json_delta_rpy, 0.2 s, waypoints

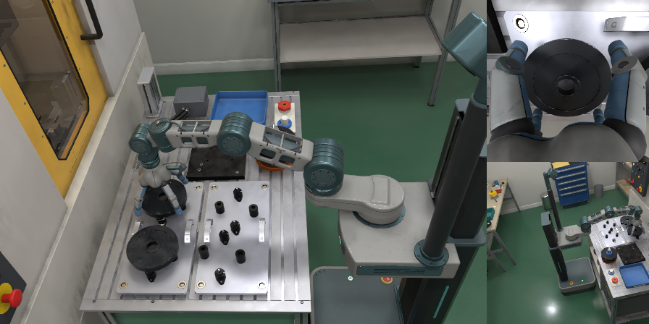R 754 -82 67, 0 0 -100, 69 72 0, 160, tips 0 -97 155, 97 0 155, 0 97 156, -97 0 156. Base. Camera 304 899 1203, 11 -70 -70, -99 -7 -9

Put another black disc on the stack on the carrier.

{"arm": {"thumb": {"thumb_x": 0.0, "thumb_y": 4.7, "thumb_z": 1.5}, "index": {"index_x": -4.0, "index_y": 0.0, "index_z": 2.0}, "middle": {"middle_x": 0.0, "middle_y": -4.4, "middle_z": 1.7}, "ring": {"ring_x": 4.0, "ring_y": 0.0, "ring_z": 1.6}}}
